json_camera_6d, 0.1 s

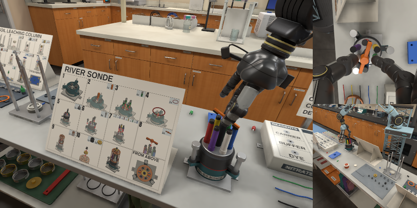R 194 28 486, -34 79 51, 40 -37 84, 25, tips 0 -25 175, 30 116 165, 0 23 178, -30 119 162. Base. Camera 480, 6 -86 -51
{"arm": {"position": [0.194, 0.028, 0.486], "rotation": [-0.851, -0.490, 0.188, 0.397, -0.367, 0.841], "gripper": 0.025, "thumb": [0.000, -0.025, 0.175], "index": [0.030, 0.116, 0.165], "middle": [0.000, 0.023, 0.178], "ring": [-0.030, 0.119, 0.162]}, "base": [0.000, 0.000, 0.000]}

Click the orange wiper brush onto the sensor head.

{"arm": {"position": [0.196, 0.029, 0.485], "rotation": [-0.811, -0.557, 0.176, 0.419, -0.345, 0.840], "gripper": 0.025, "thumb": [0.000, -0.026, 0.176], "index": [0.030, 0.121, 0.160], "middle": [0.000, 0.023, 0.178], "ring": [-0.030, 0.124, 0.157]}, "base": [0.000, 0.000, 0.001]}
